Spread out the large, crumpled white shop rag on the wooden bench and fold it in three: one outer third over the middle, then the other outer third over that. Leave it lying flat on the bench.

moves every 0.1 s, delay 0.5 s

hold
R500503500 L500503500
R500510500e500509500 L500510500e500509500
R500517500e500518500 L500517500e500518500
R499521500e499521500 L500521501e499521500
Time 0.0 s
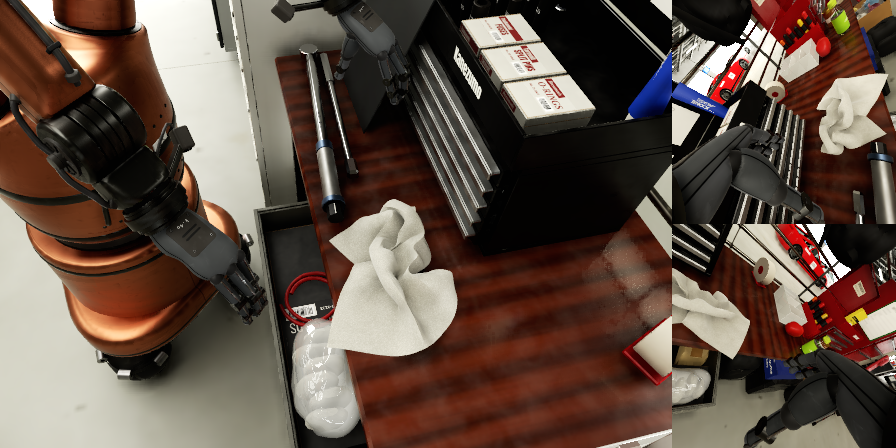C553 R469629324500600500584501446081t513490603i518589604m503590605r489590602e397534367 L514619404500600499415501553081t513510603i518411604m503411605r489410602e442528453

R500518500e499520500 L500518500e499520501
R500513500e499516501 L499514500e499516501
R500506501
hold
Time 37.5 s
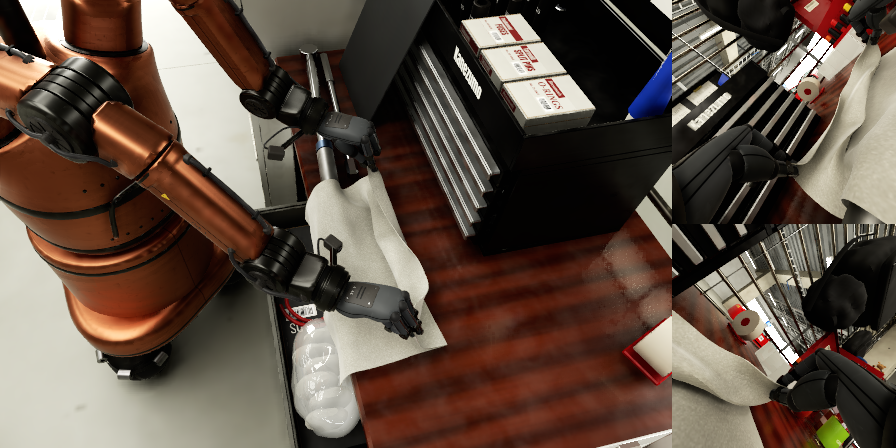C553 R527664324559576474570435470000t512536604i515544606m505538553r492536547e425599365 L516659399551584484420554526000t511464605i515457605m505462553r492464547e438567413

L499501500500500499500
L500500500
hold
R499499500
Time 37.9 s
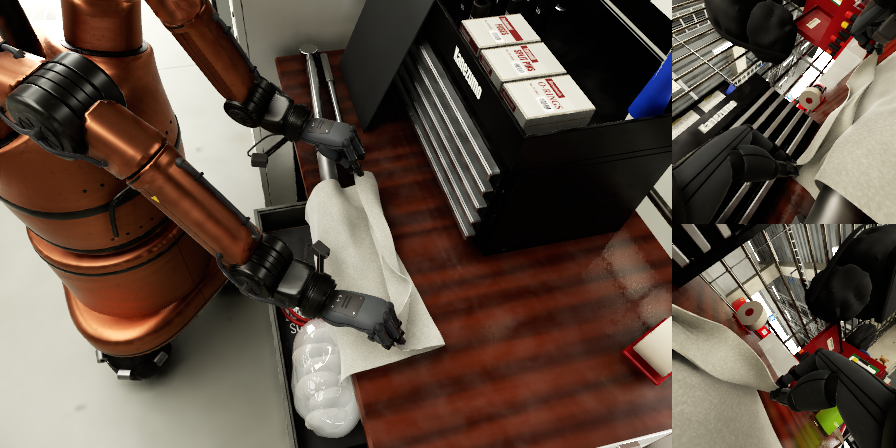C553 R521668323555580475572439467000t512536604i515544606m505538553r492536547e424597363 L510660397557579480425561527000t511464606i515458605m505462553r492464547e436570410

hold
hold
hold
hold
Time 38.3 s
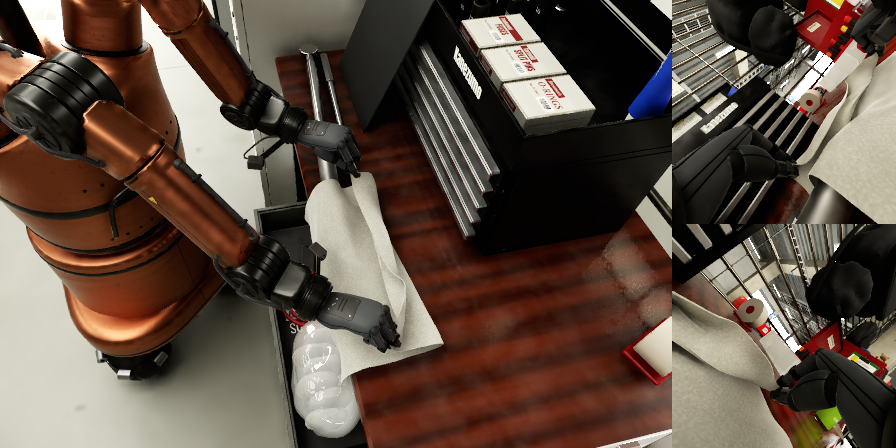C553 R521669323555580475572440467000t512536604i515544606m505538553r492536547e424597363 L510660397558579480426561527000t511464606i515458605m505462553r492464547e436571409

hold
R500500500
R500502500
R500504500
R500505500
R500505500
R500504500
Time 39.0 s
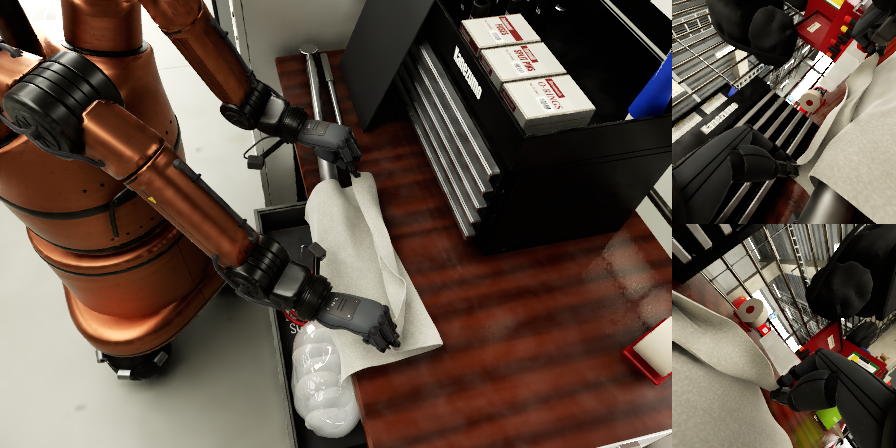C553 R521669323555580475572440467000t512536604i515544606m505538553r492536547e424597363 L510660397558579480426561527000t511464606i515458605m505462553r492464547e436571409

R500503501
R500504501
R500504500
R499504500
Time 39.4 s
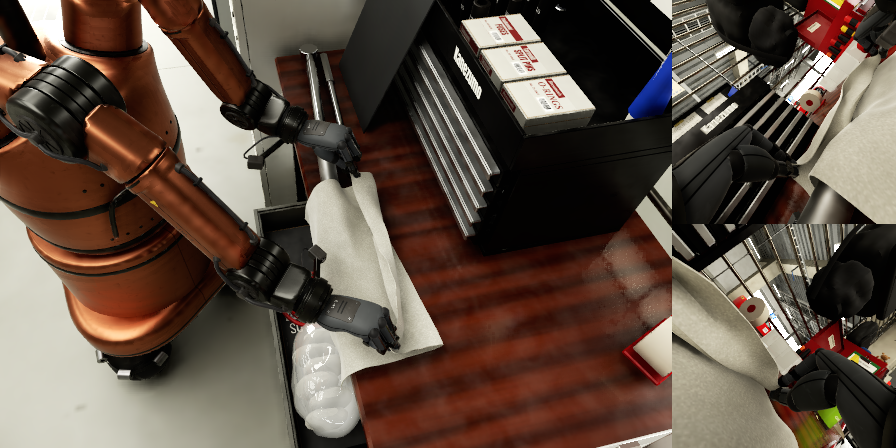C553 R521671323555580475572440467000t512536604i515544606m505538553r492536547e424599363 L510660397558579480426561527000t511464606i515458605m505462553r492464547e436571409

R500500500
R500499500
hold
hold
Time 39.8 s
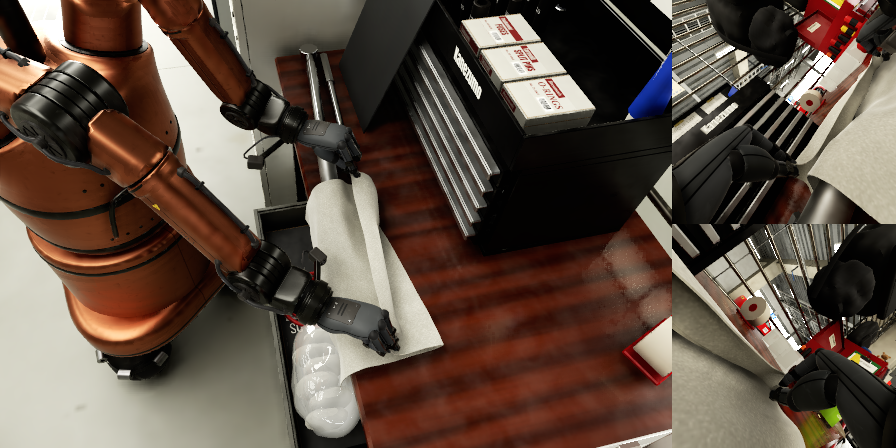C553 R521673323555580475572440467000t512536604i515544606m505538553r492536547e424600363 L510660397558579480426561527000t511464606i515458605m505462553r492464547e436571409

hold
hold
R500500495500501500500 L501500495500500501500
R500500489500502500500 L502500490501499502500
R500500483500502500500 L503500484501498503500
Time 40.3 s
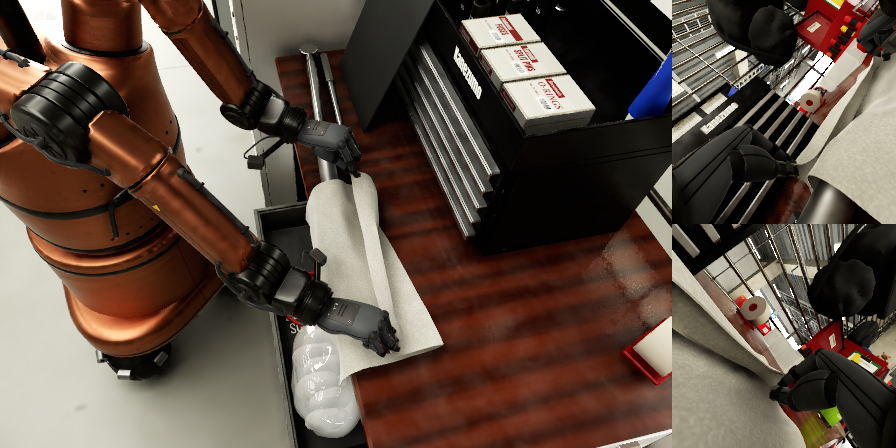C553 R521672323555580475572440467000t512536604i515544606m505538553r492536547e424600363 L510660397558579480426561527000t511464606i515458605m505462553r492464547e436571409

R501499478500503500500 L504500480501498503500
R502500476500503500500 L504501478501497504500
R503500477500503500500 L503501478501496504500
R503499477500503500500 L501501479501496504500
R504500479500503500500 L499501480502495504500
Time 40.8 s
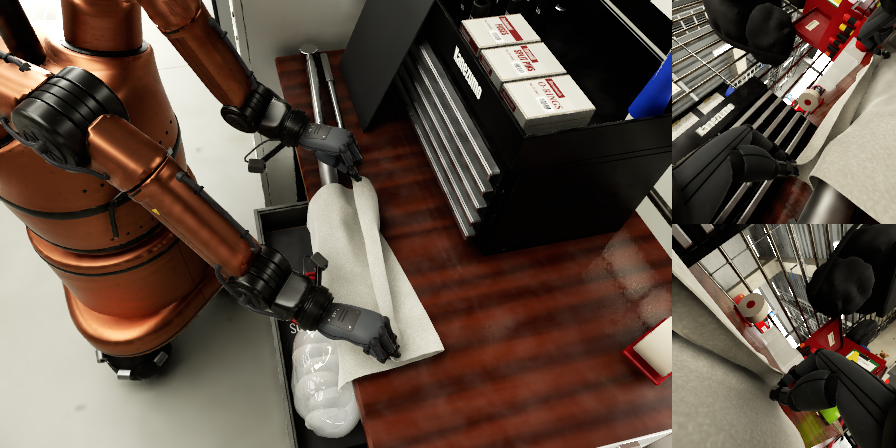C553 R521673318554580474572440465000t512536604i515544606m505538553r492536547e423603362 L511661393556581481424559527000t511464606i515458605m505462553r492464547e435570409

R504500484 L494502483501495503500
R502500490500501500500 L489503488500496502500
R501499495500501500500 L489503493501497502500
R500500498 L492502497501498501500
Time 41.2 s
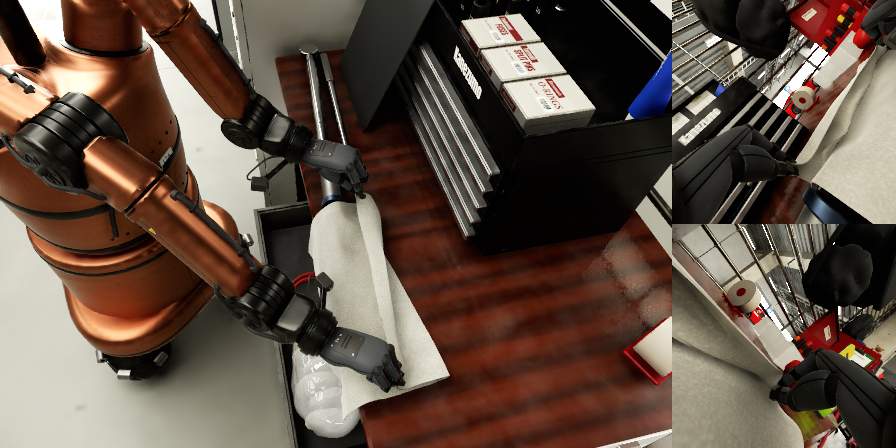C553 R522672308553580471570440462000t512536604i515544606m505538553r492536547e422611360 L512661384552584485419554523000t511464605i515458605m505462553r492464547e431571407

L496500499
R500499499 L498500500500499500500
hold
L500499500
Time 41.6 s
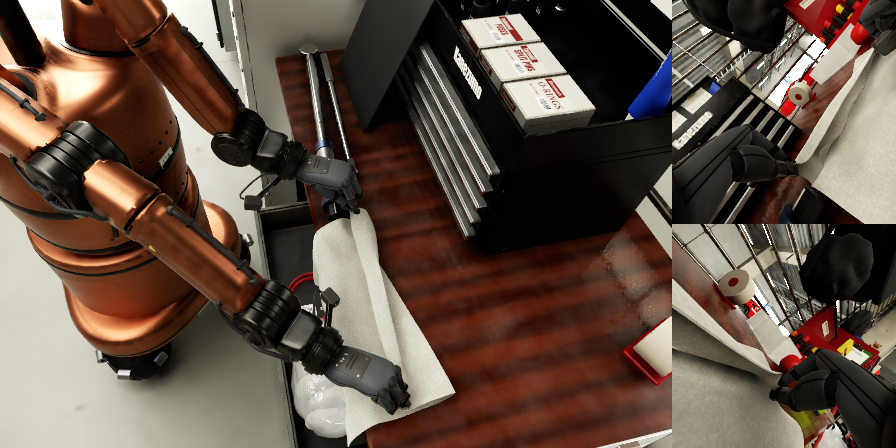C553 R523672303552580470569440460000t512536604i515544606m505538553r492536547e420620359 L508663378549587490416550519000t511464605i515457605m505462553r492464547e426572404

hold
hold
hold
hold
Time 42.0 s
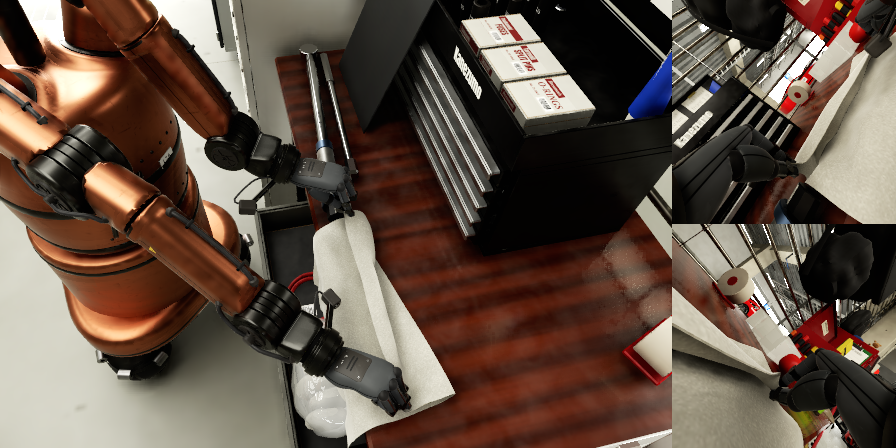C553 R523672302552580470569440460000t512536604i515544606m505538553r492536547e420621359 L507663378549587491415550518000t511464605i515457605m505462553r492464547e424573403

hold
hold
hold
hold
